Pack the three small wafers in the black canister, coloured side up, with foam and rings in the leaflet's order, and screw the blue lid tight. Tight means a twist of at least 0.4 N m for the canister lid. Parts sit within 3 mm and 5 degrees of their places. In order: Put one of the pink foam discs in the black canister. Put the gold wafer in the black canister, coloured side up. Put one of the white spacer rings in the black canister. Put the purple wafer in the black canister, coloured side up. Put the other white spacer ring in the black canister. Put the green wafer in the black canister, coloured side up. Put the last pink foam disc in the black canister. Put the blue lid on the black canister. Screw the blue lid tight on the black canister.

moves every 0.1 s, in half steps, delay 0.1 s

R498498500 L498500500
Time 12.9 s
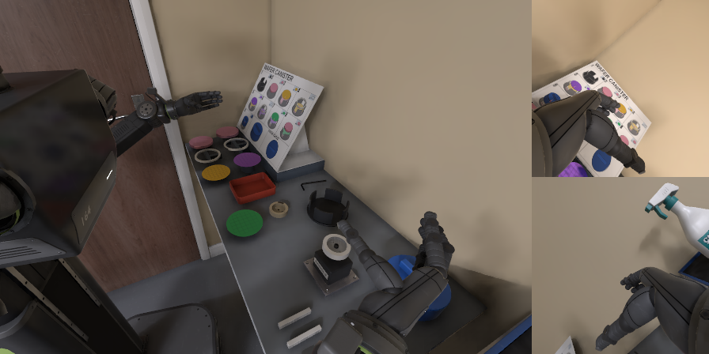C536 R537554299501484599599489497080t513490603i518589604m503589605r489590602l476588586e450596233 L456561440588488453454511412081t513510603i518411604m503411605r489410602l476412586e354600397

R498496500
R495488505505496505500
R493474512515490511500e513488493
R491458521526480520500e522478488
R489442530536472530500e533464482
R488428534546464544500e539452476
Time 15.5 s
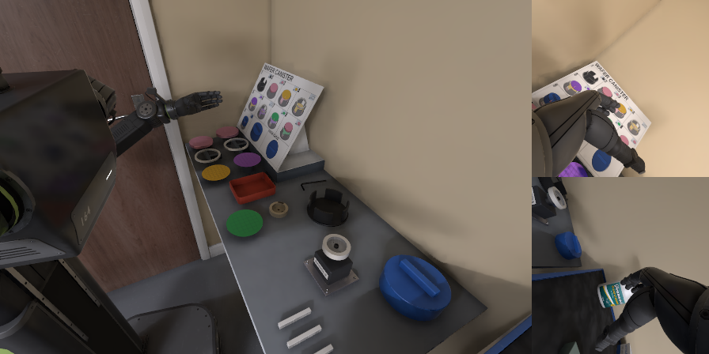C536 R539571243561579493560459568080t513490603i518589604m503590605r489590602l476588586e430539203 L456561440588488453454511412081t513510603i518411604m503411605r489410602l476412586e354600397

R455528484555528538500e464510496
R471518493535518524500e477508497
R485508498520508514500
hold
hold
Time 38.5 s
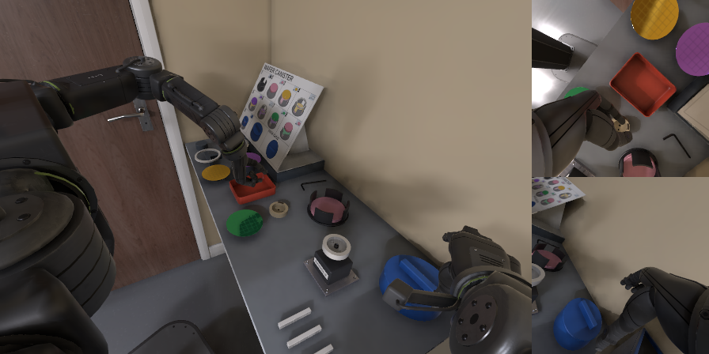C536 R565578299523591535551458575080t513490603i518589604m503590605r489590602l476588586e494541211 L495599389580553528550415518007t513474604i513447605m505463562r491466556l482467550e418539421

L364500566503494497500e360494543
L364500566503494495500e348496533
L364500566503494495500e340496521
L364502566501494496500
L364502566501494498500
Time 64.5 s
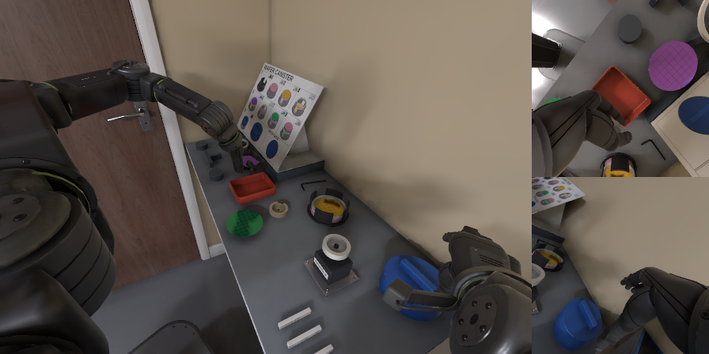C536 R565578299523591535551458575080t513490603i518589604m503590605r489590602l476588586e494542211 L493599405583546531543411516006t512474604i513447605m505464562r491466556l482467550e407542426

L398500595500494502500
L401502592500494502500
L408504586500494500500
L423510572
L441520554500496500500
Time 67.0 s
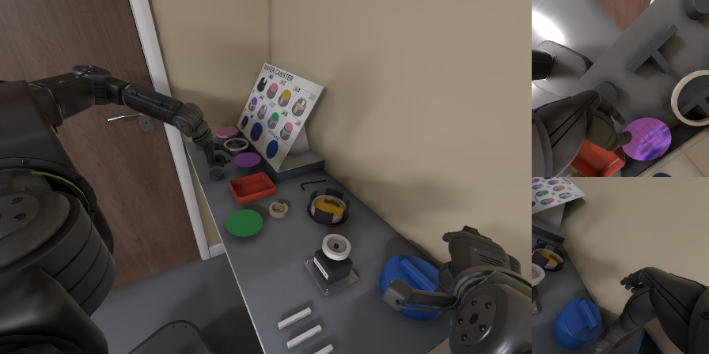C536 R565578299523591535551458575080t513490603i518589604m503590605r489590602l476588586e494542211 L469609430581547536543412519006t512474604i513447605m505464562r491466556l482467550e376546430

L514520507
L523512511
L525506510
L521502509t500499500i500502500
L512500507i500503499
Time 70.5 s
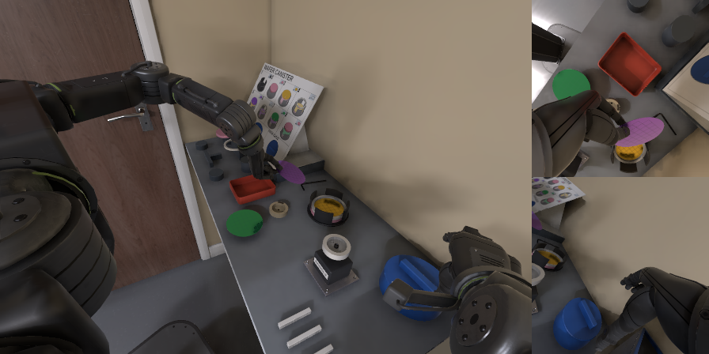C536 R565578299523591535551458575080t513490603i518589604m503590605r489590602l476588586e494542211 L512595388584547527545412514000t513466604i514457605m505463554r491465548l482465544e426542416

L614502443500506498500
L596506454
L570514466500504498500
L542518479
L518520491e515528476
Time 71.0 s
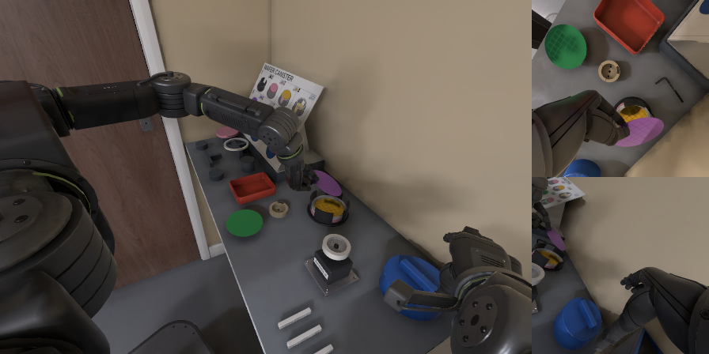C536 R565578299523591535551458575080t513490603i518589604m503590605r489590602l476588586e494542211 L534596377584548524546412513000t513466604i514457605m505463554r491465548l482465544e444545399

L506518499e503528489
L498516500
L498512500
hold
hold
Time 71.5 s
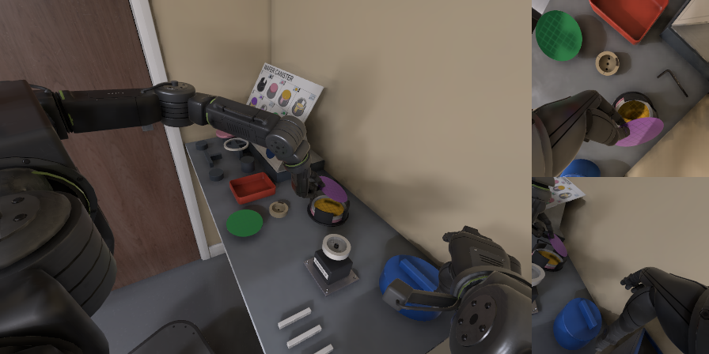C536 R565578299523591535551458575080t513490603i518589604m503590605r489590602l476588586e494541211 L537600375585547524546412513000t513466604i514457605m505463554r491465548l482465544e445549396

hold
hold
hold
L496498501
L495498503
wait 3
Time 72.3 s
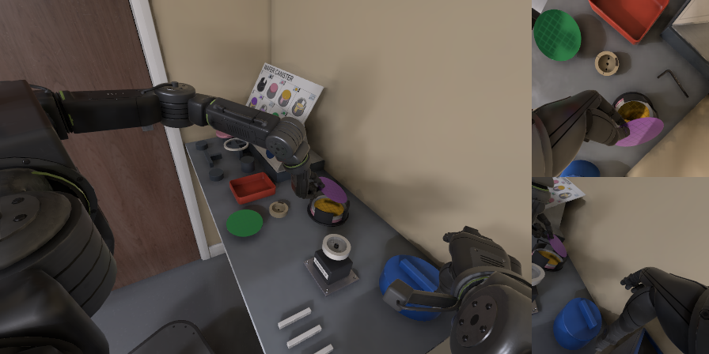C536 R565578299523591535551458575080t513490603i518589604m503590605r489590602l476588586e494541211 L537600376585547524545412513000t513466604i514457605m505463554r491465548l482465544e445550396

hold
L498508499500502500500
L500520500
L500532500
L500538500500502498500
L498540500e500534492
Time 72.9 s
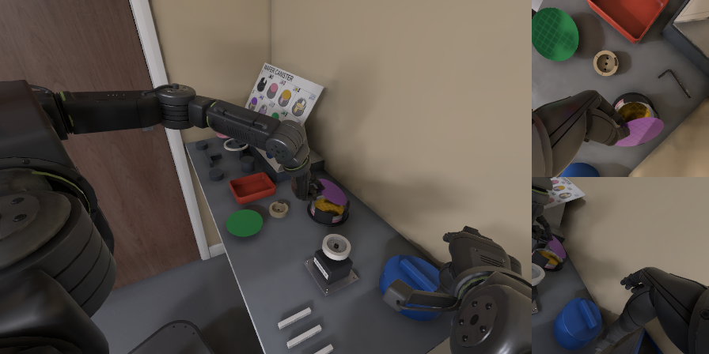C536 R565578299523591535551458575080t513490603i518589604m503590605r489590602l476588586e494541211 L537603376585547523546412512000t513466604i514457605m505463554r491465548l482465544e445551396

L498540500e498540490
L496538499e498538490
L494534499
L493530498
L494528499
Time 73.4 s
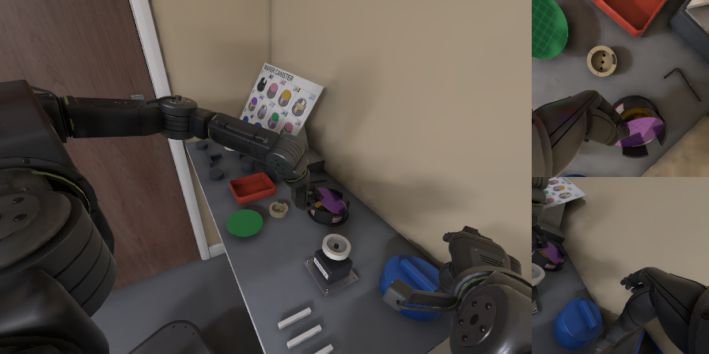C536 R565578299523591535551458575080t513490603i518589604m503590605r489590602l476588586e494541211 L537611376585547522545412512000t513466604i514457605m505463554r491465548l482465544e445558395

L494524499
L494518499t501496499i501504499
L496508499t500499500i500501500
L496500501t500501500i500500499
L498496500t500502500i500499500
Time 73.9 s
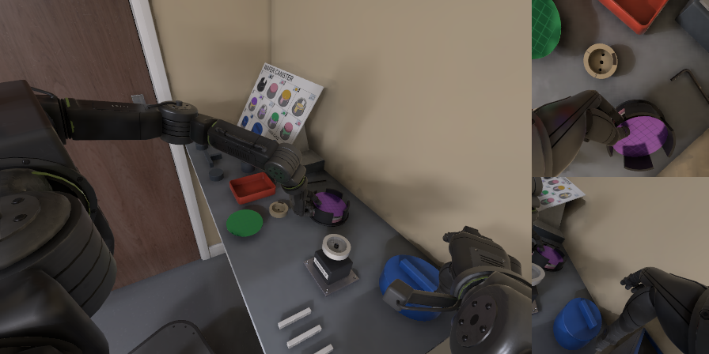C536 R565578299523591535551458575080t513490603i518589604m503590605r489590602l476588586e494541211 L537616375586547522545412512000t513466604i514456605m505463554r491465548l482465544e444561394

Lt500502500i500498500
hold
hold
hold
L489498498t500499500
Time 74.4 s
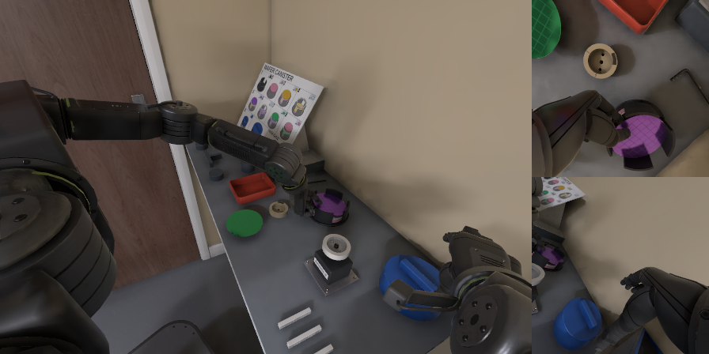C536 R565578299523591535551458575080t513490603i518589604m503590605r489590602l476588586e494541211 L537615375586547522545412512000t513469604i514455605m505463554r491465548l482465544e444560394

L483498496
L476500496
L472498495t500501500i499498500m500500502r500500501l500500501
L467486492t500502500i499497500r500501504
L465470490500498500500t500503500i499496500m500502504r500501503l501502503
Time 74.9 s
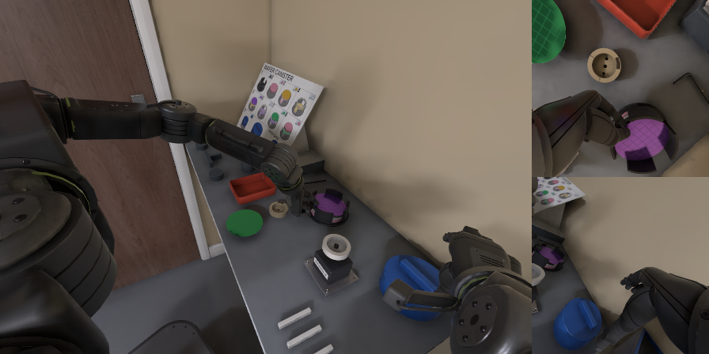C536 R565578299523591535551458575080t513490603i518589604m503590605r489590602l476588586e494541211 L534615375586547523545412512000t513468604i514454605m505463555r491465548l482465544e443560396

L467444492500496500500t500505500i499494500m500500503l500501503
L468424495500494500500m500500502r500500502e496450524
L464420511500492500500m500500502l501501503e486434534
L455430527500492500500m500500502e481424540
L439454554502490500500m500500502r500500502l501501502e456436556
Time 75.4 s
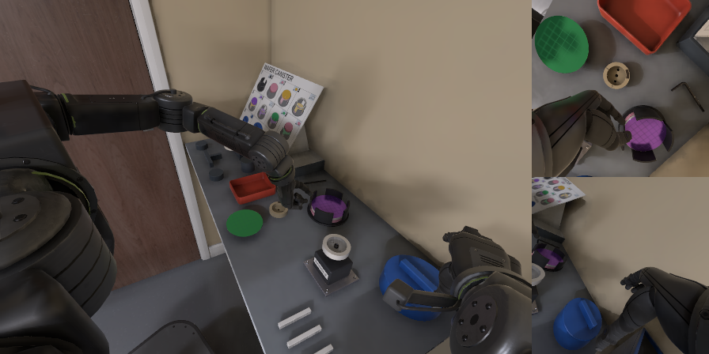C536 R565578299523591535551458575080t513490603i518589604m503590605r489590602l476588586e494541211 L528605374585546525544411513005t512473604i513448605m505463559r491466553l482466548e440554402

L424474576502490500500m500500502e436452567
L412488594500488500500l500500501
L405494601500488498500r500500501
L404496606500488498500m500500501
L404498606502490500500
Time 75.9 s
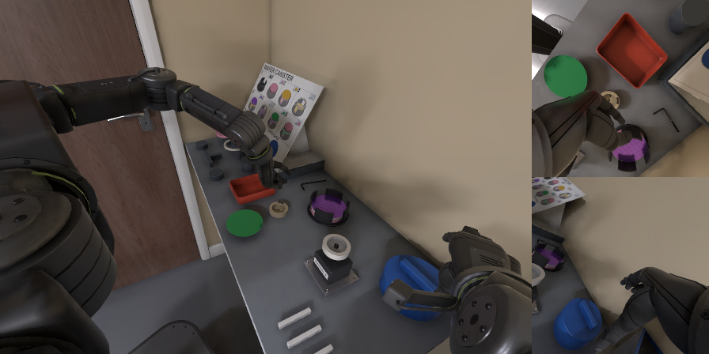C536 R565578299523591535551458575080t513490603i518589604m503590605r489590602l476588586e494542211 L513599389584545531543411516006t513474604i513447605m505463562r491466555l482467550e427545416

L404498606502490500500
L404498606502488500500
L402498606500488500500
L402498606500488500500
L404498606500488498500
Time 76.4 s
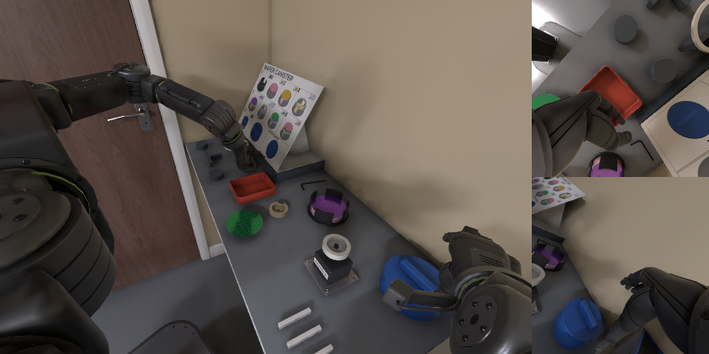C536 R565578299523591535551458575080t513490603i518589604m503590605r489590602l476588586e494542211 L494599410581544537540410518006t513474604i513447605m505463562r491466555l482467550e405544427

L404500604501488498500
L404500604501488498500
L404500604502488500500
L404498604502488500500
L404498604502488500500
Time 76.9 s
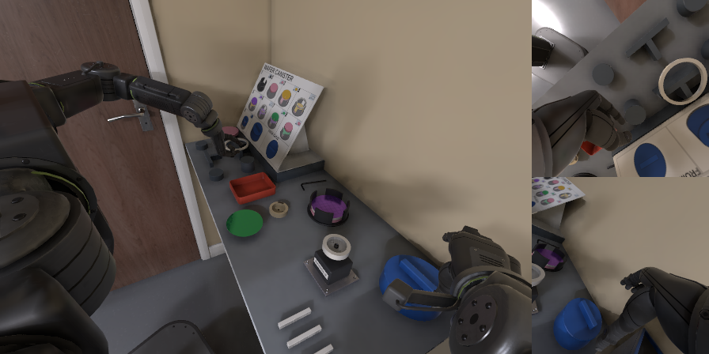C536 R565578299523591535551458575080t513490603i518589604m503590605r489590602l476588586e494542211 L475599432579543544538410521006t513474604i513447605m505463562r491466555l482467550e381544430

L409500599502490500500
L417506590500492500500
L435514570500492498500
L454522548
L474524527
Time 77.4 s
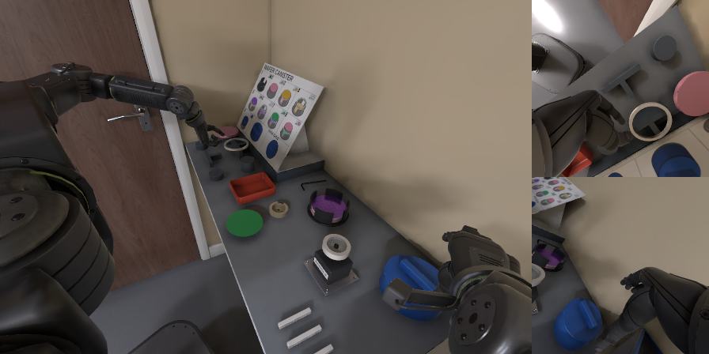C536 R565578299523591535551458575080t513490603i518589604m503590605r489590602l476588586e494542211 L458600451576543549536410523006t513474604i513447605m505463562r491466555l482467550e363544428

L488520511
L495514503
hold
hold
hold
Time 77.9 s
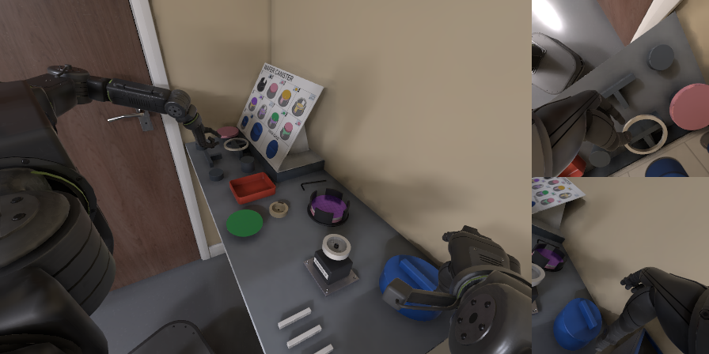C536 R565578299523591535551458575080t513490603i518589604m503590605r489590602l476588586e494542211 L455603455575542550535409524006t513474604i513447605m505463562r491466555l482467550e361545428

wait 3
L500498498
hold
hold
L501512498t500503500i500497500
L503528497502498500500
L508542500i500498500
L512546505
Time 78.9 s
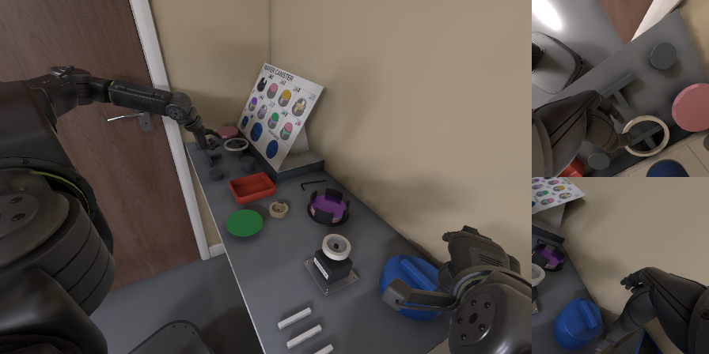C536 R565578299523591535551458575080t513490603i518589604m503590605r489590602l476588586e494542211 L456606455575542551535409524010t512476604i513445605m505463562r491466555l482467550e362546428

L512540507500500500500
L512530507
L510520508
L510510508
L513506509
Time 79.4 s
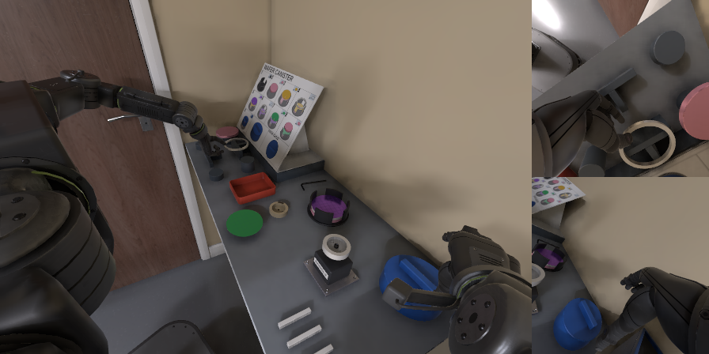C536 R565578299523591535551458575080t513490603i518589604m503590605r489590602l476588586e494542211 L458613456575542551535409523010t512476604i513445605m505463562r491466555l482467550e366549429

L513504509t500499500i500502500e524498504
L510502506t500498500
L505498503t501493499i501507499m500500498r500500498l500500498
Lt500497500i500503500m499500500r500501500l500499500
L498494500t500498501i500503501m500500501l500500501
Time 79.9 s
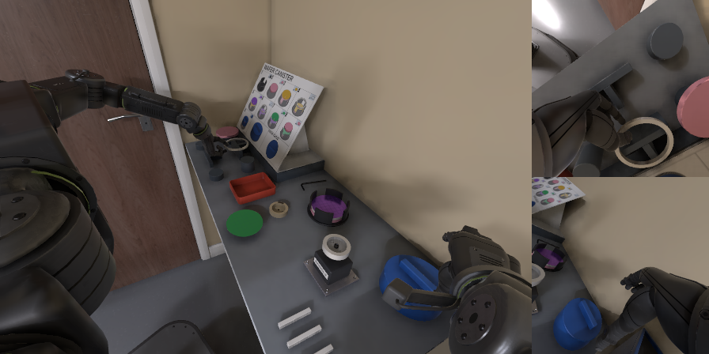C536 R565578299523591535551458575080t513490603i518589604m503590605r489590602l476588586e494542211 L461614458575542551535409523004t513473604i513449605m505463561r491466554l482467549e369549429

Lt500499501i500502501m500500501l500500501
Lt500497500i501505500r500500501
Lt500495500i501506500
Li501506500
Lt500499500i500503499
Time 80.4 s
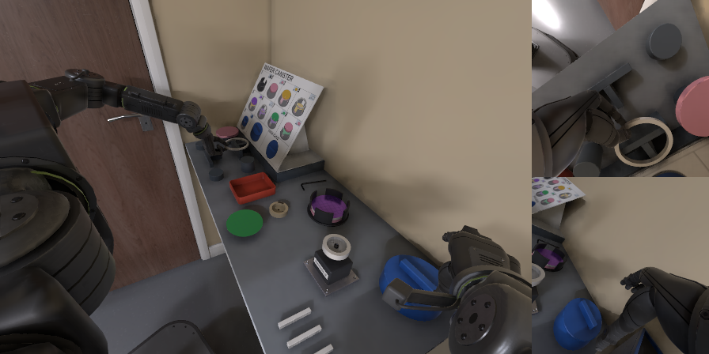C536 R565578299523591535551458575080t513490603i518589604m503590605r489590602l476588586e494542211 L461613458575542551535409523000t513470605i514453606m505463562r491467556l482467550e369548429

Lt501495498i501507497m500500499r500499499l501500499
L498494499t501489495i501510495m500500497r500500497l501500498
L498484499i501507496
L498466499t501490497i501506497m500500497r500500498l501500498
L493450498500502500500t501493498m500500497r500500498l501500498
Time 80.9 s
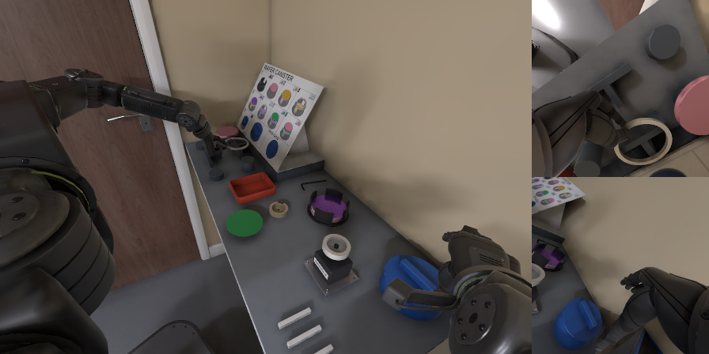C536 R565578299523591535551458575080t513490603i518589604m503590605r489590602l476588586e494542211 L461612458575542551535409523000t513469604i514455605m505463560r491467553l482467548e369548429

L490432494500504502500r500500498
L488414486500508502500m500500497r500500498l500500498
L495414472499508502500i501506498r500500498l500500498
L509428453498510500500m500500498r500500498
L526452428498510500500
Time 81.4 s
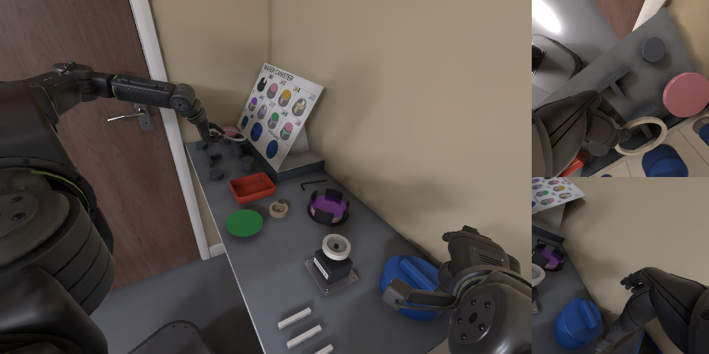C536 R565578299523591535551458575080t513490603i518589604m503590605r489590602l476588586e494542211 L459598455577543548537410522000t513469604i514455605m505463556r492467550l482467545e365544429

L545472405500510500500m500499498r500499499l500499499
L556488385500510502500e561492512
L562496376500510502500r500499499e575492511
L563498371499510502500r500499499l500499499e587494510
L563498369498510500500e594500506
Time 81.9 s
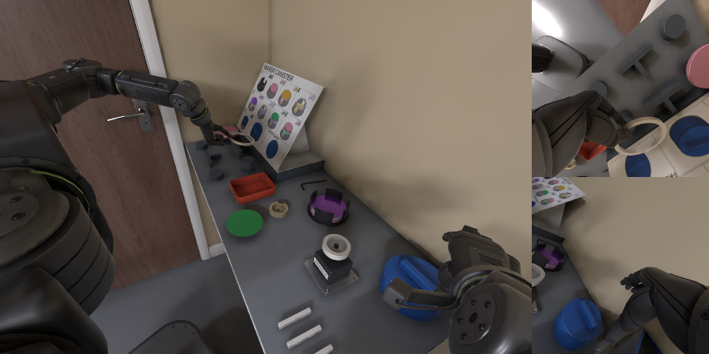C536 R565578299523591535551458575080t513490603i518589604m503590605r489590602l476588586e494541211 L469593434579544543539410520000t513469604i514455605m505462554r492466549l482466544e372541430

L565498371498510500500e603500500
L568500374498512500500e612500493
L575498379498512500500e620498485
L585498384498512500500e628482475
Re502498501 L596498394498512500500e635478463
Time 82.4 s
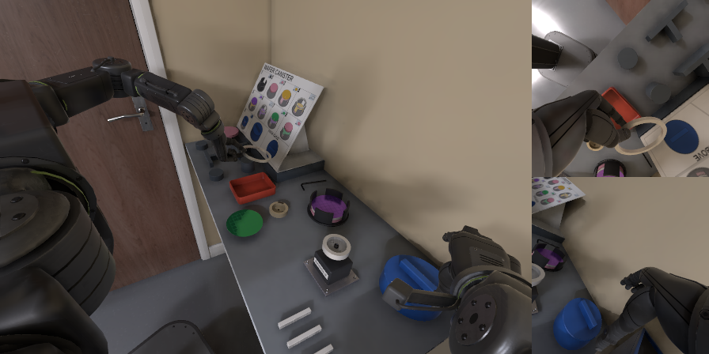C536 R565578299523591535551458575080t513490603i518589604m503590605r489590602l476588586e494541211 L484593409582545536541411518000t513469604i514455605m505462554r492465548l482465544e393541430

L604498404498512500500
L613498415499510502500
L619500423500510500500
L623500431500510500500
L626498434500512500500
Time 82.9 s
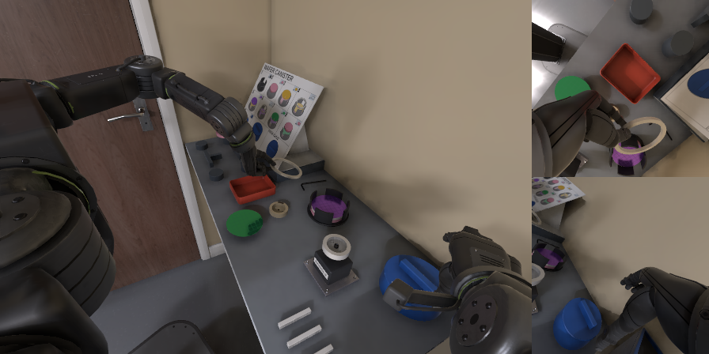C536 R565578299523591535551458575080t513490603i518589604m503590605r489590602l476588586e494541211 L507593390583546530544411515000t513469604i514455605m505462554r492465548l482465544e420539420

L623498437498512500500
L617500438498510500500
L597506450498508499500
L573514462500506498500
L544518477
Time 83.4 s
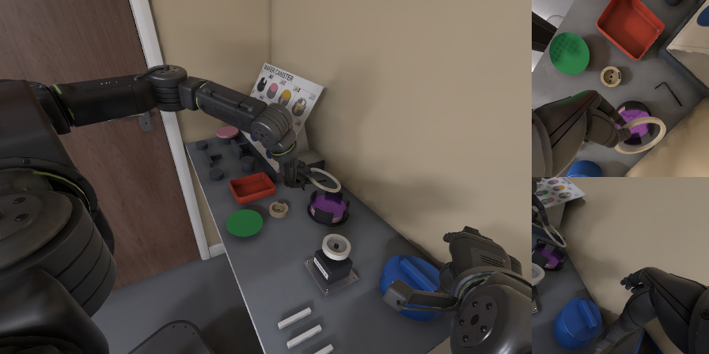C536 R565578299523591535551458575080t513490603i518589604m503590605r489590602l476588586e494541211 L531594377584548524546412513000t513469604i514455605m505462554r492465548l482465544e440542403

L520520491500504498500e515530478
L506518499e506532490
L499518502e500526498
L499512502
hold
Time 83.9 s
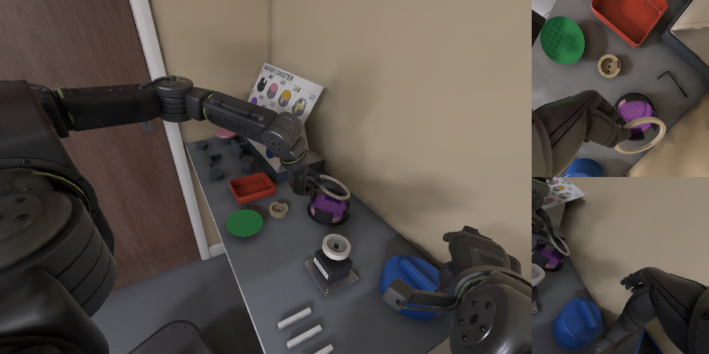C536 R565578299523591535551458575080t513490603i518589604m503590605r489590602l476588586e494541211 L535598375585547522546412512000t513469604i514455605m505462554r492465548l482465544e444547398

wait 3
L496498501
hold
L494498501
hold
hold
